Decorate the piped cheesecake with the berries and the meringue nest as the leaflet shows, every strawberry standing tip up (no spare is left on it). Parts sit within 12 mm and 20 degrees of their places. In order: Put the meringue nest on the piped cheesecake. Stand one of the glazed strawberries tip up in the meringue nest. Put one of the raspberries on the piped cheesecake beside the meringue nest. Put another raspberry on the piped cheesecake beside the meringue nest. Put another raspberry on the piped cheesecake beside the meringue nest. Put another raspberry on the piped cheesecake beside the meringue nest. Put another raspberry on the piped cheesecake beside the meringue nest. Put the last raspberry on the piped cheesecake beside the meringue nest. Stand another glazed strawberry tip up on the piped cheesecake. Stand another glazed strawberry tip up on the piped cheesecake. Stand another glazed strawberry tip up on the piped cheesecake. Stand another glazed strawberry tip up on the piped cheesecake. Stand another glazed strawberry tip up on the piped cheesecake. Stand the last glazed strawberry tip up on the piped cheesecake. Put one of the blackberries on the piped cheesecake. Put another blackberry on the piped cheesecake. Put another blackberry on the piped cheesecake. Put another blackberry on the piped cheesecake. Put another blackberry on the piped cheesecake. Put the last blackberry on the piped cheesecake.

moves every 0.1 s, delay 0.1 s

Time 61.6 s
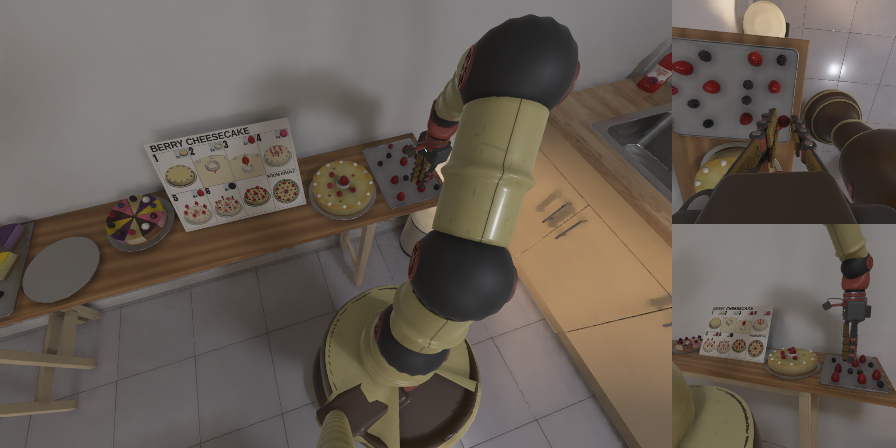C560 R567686406500600501543501410020e547546330

hold
hold
hold
R499499498
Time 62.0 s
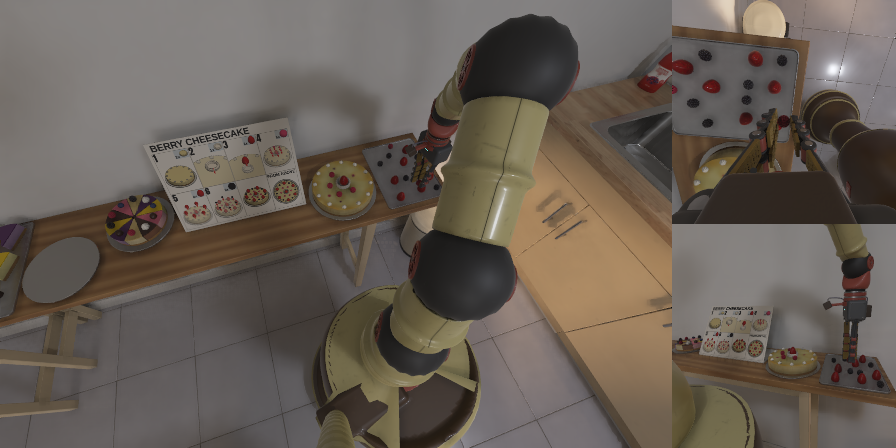C560 R567685405500600500543500410020e547546330

R499499498
R499498498
hold
hold
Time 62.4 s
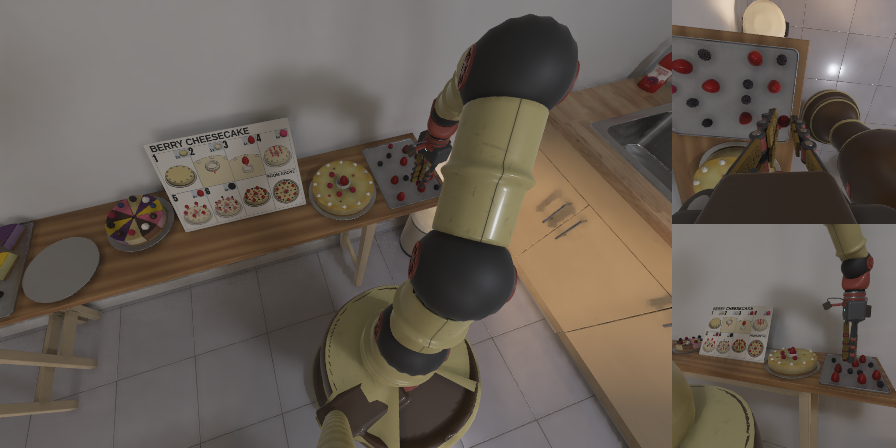C560 R567686405500600500543500410020e547546330

hold
R488492503500496500500
R476485507500491500500
R462483512500488500500
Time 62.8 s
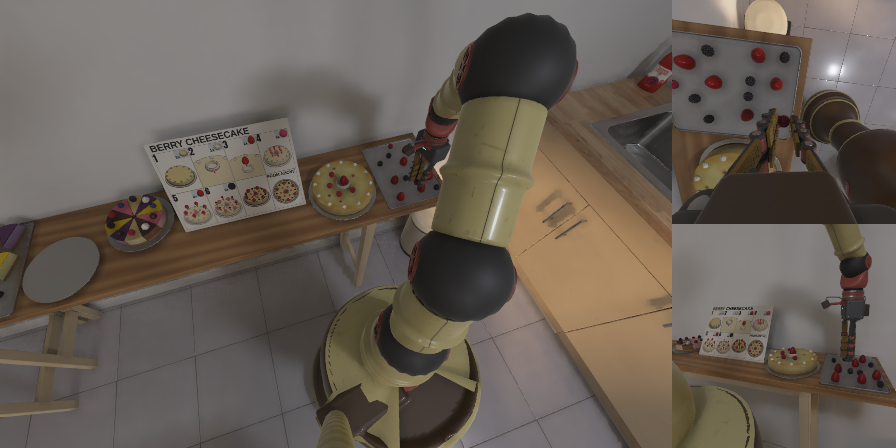C560 R563684406500600500546500411020e545546329

R453486514500487501500
R449488516500487501500
R450488517501487501500
R450491517501486501500
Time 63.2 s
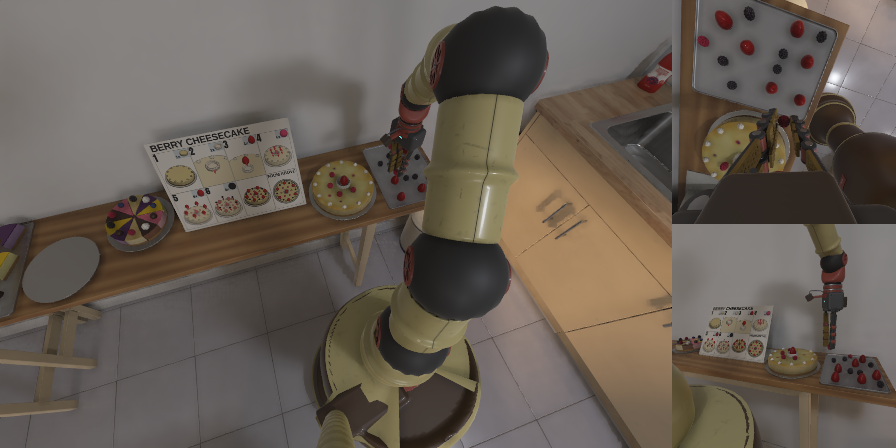C560 R545679412500600500562500422020e538544330

R450493516500486501500
R449495516500486501500
R450498516500487501500
R450503514500487501500
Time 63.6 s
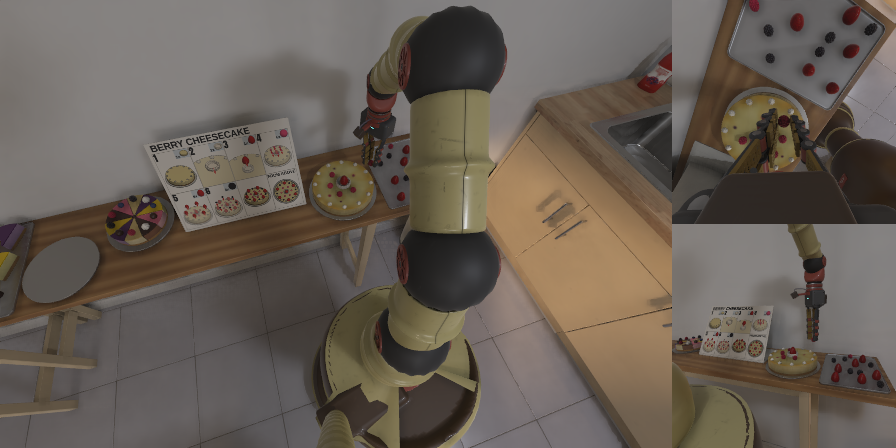C560 R524676420500600500576500436020e530546333

R453510512501487501500
R465521508501490501500
R480531504501495501500
R493533501
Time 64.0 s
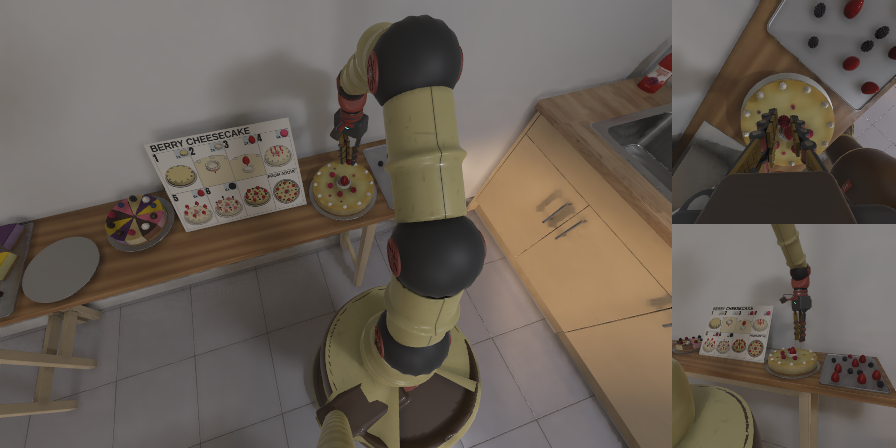C560 R508683424500600500586500449020e522551340

R499528499
R502519498
R502512498500500500515
R501505498500499500507
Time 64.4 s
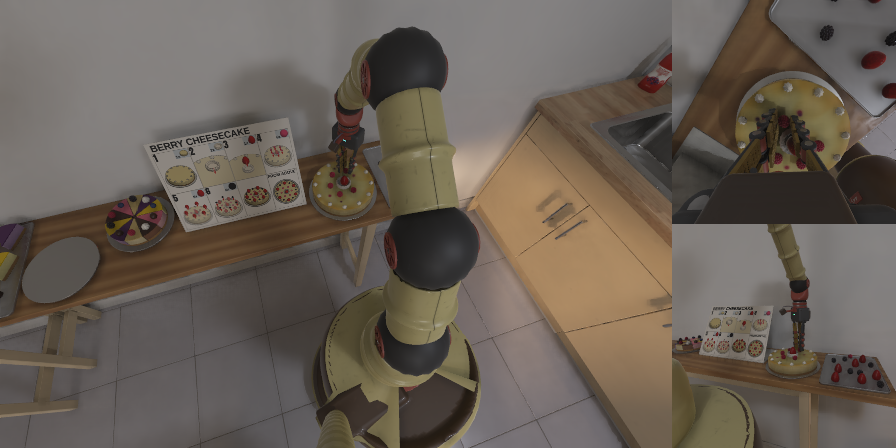C560 R507694424499600500586501449020e521556345

hold
hold
R500498499
hold
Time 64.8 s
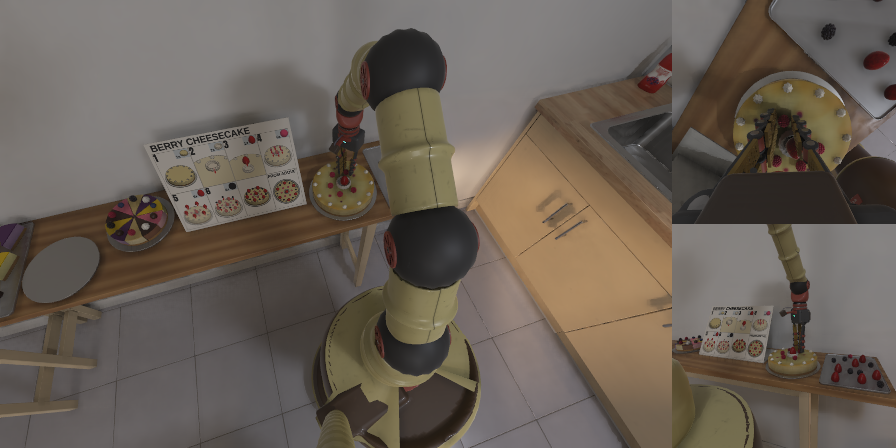C560 R507695424499600500586501450027e521557346

hold
hold
R500483498
R500467498501501500504
R501450501501503500500
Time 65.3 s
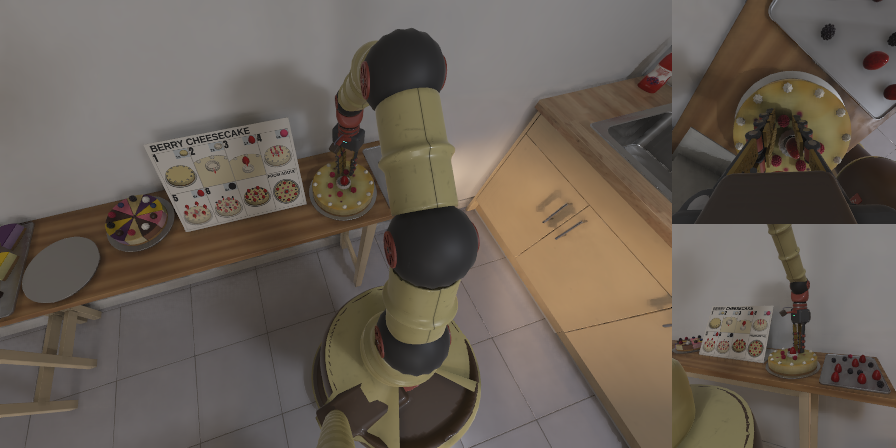C560 R507694424499600500586501450027e521556344

R505448505500504500500
R518461518501507500500
R533484529501510500500
R542505537501512501500
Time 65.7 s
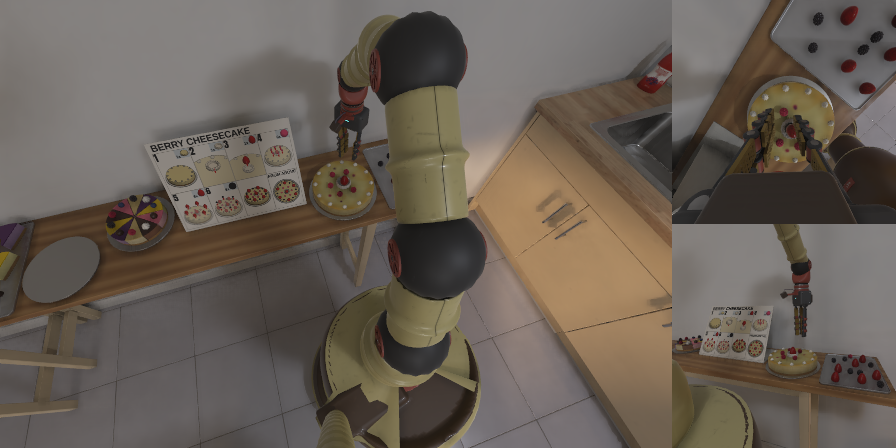C560 R510675428499600502583502444031e523549339

R543517539502512501500
R541522536502512501500
R539522533503512501500
R538523532503512500500
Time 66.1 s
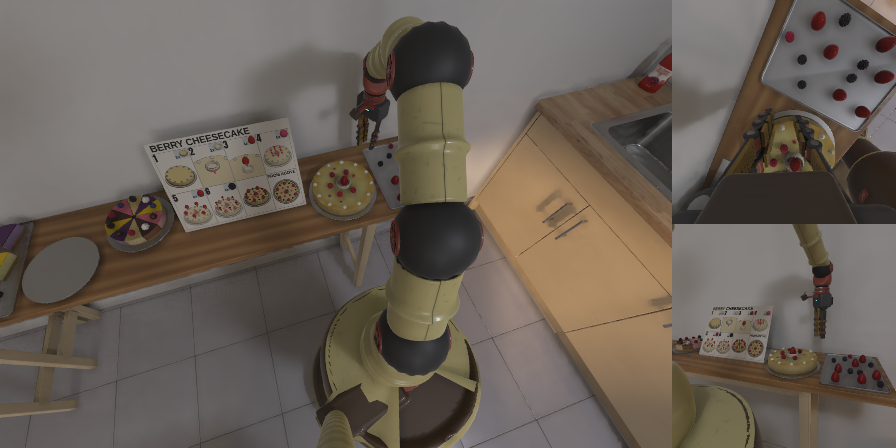C560 R526680443498600503572504431031e530558350

R538523532503512500500
R537523533503511501500
R537521533503511501500
R531515527503511501500
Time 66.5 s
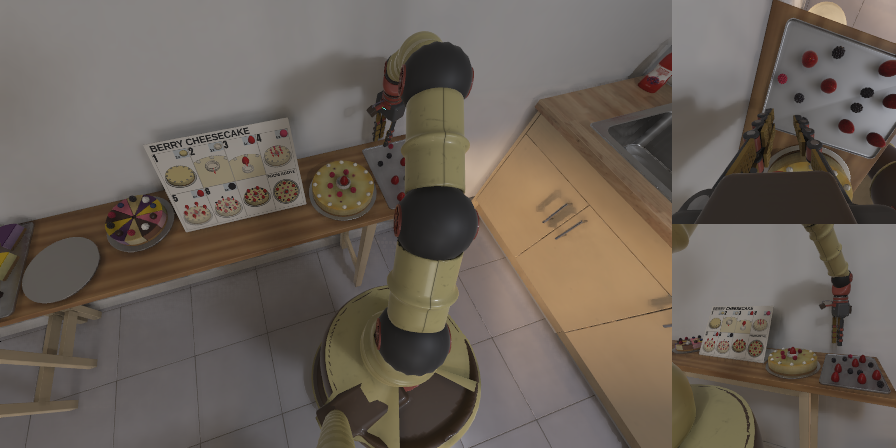C560 R542691457497600506560507420031e538570361

R522507519503509500500
R512501509502505500500
hold
hold
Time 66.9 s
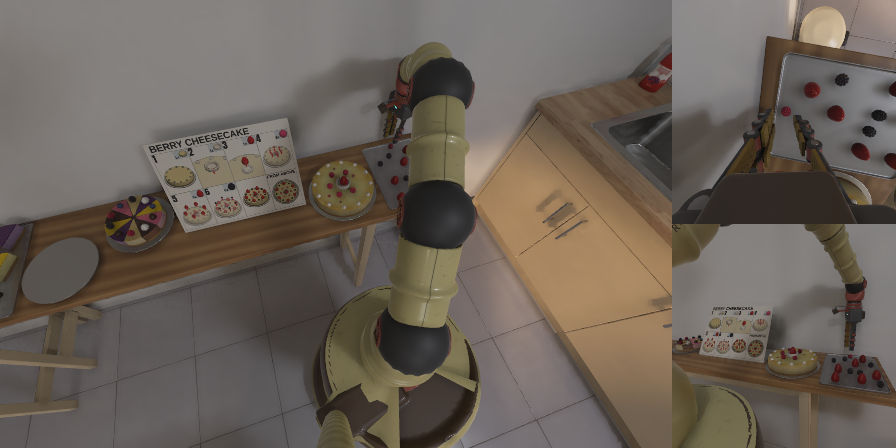C560 R551696466496600508549509414031e543579366

hold
R500508498
R501517497
R501522497
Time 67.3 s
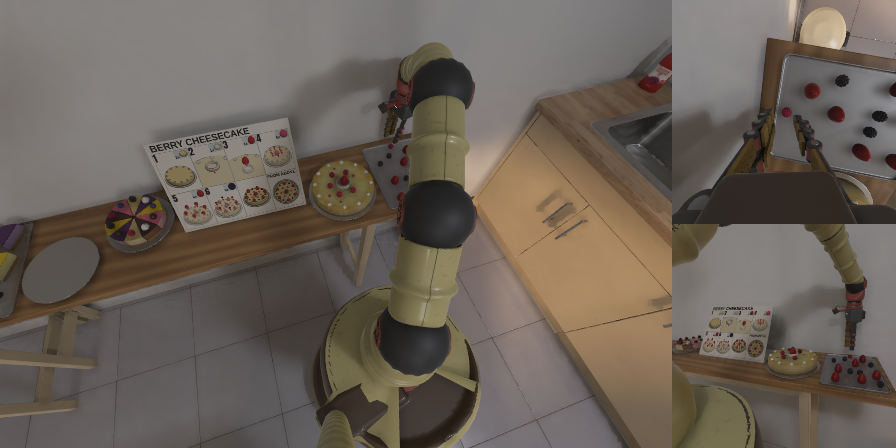C560 R552696466496600509549509414031e543579367

R500519499500501500491
R499513499
R500507498
R500502498
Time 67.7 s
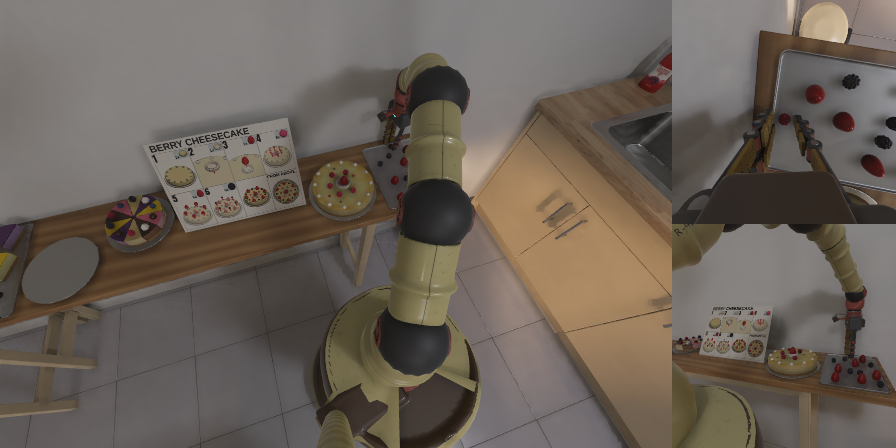C560 R552705466496600508549509413031e543584369

hold
hold
R500498499501500500494
hold
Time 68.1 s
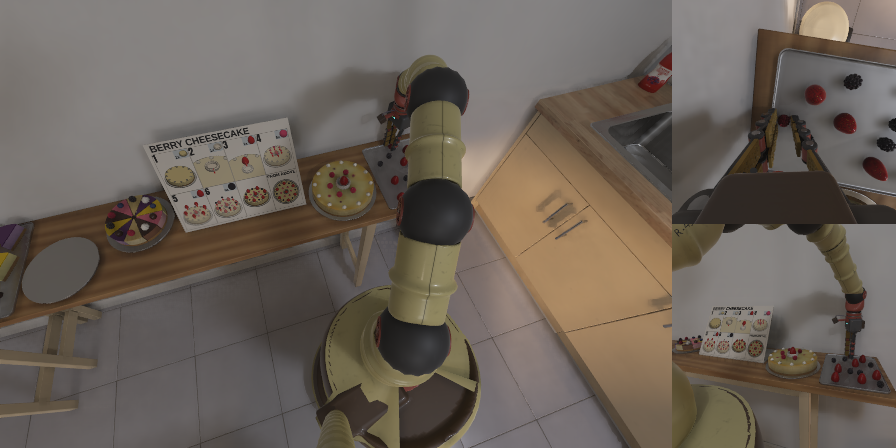C560 R552706466497600509549509413022e543584369

hold
hold
R499496498500500500496
R500485499
R500471499
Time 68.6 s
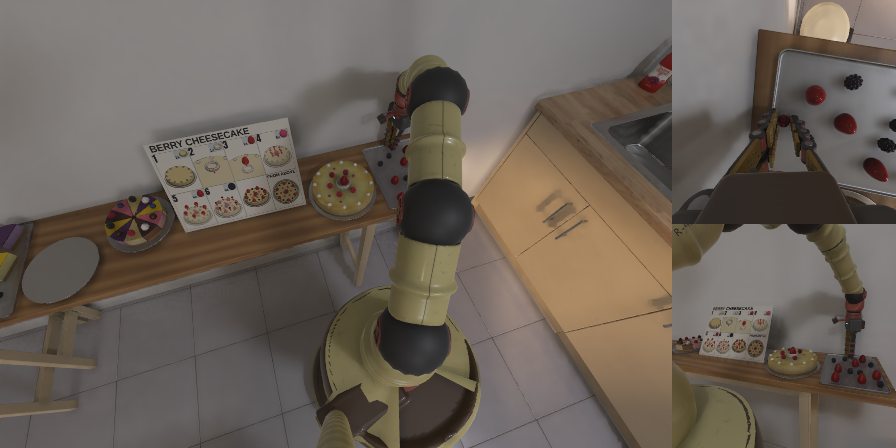C560 R552706466496600509549510413020e543584369

R500457498500503499500
R499451496499507500500
R499459498500509500500
R500472499500509500500
